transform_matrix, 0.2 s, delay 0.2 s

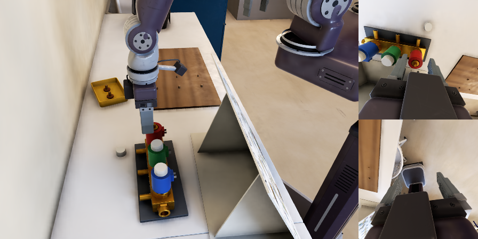R 453 -146 217, 0 0 -100, 0 -100 0, 94. L 235 535 127, 0 0 -100, 87 -49 0, 56. Base. Camera -235 828 571, 59 -51 -63, -64 -77 2
right matrix: 1.000 0.000 -0.001 0.453 0.000 -1.000 -0.001 -0.146 -0.001 0.001 -1.000 0.217; gripper: 0.094
left matrix: 0.495 0.869 0.001 0.235 0.869 -0.495 0.000 0.535 0.000 0.001 -1.000 0.127; gripper: 0.056
base: 0.000 0.000 0.000

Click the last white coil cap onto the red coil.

right matrix: 1.000 0.000 -0.001 0.453 0.000 -1.000 0.000 -0.145 -0.001 0.000 -1.000 0.217
left matrix: 0.496 0.868 0.000 0.286 0.868 -0.496 -0.003 0.586 -0.003 0.001 -1.000 0.083; gripper: 0.042
